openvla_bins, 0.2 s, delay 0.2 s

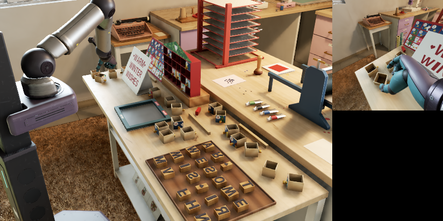R -356 -239 1891, -48 57 67, 54 -42 73, 36, tips 15 12 124, 15 82 126, 6 43 74, -10 40 66, -21 39 60. Base. Camera 788, -3 -87 -49

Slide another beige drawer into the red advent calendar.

128 131 130 128 128 128 95 128 128 128 128 128 128 128 128 128 128 128 128 128 128 128 128 128 128
